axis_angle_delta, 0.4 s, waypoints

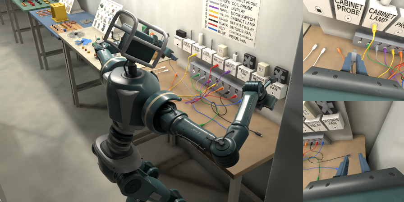R 476 -379 249, 69 15 -71, 22 -98 0, 30. L 526 398 180, 71 1 -70, 1 -100 0, 15. Base. Camera -543 -1132 1021, 43 73 -53, 85 -52 -4

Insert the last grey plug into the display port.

right position: 0.0 0.0 0.0
left position: 4.8 13.5 1.9; rotation: 0.89 0.45 -0.08 0.5; gripper: 0.0
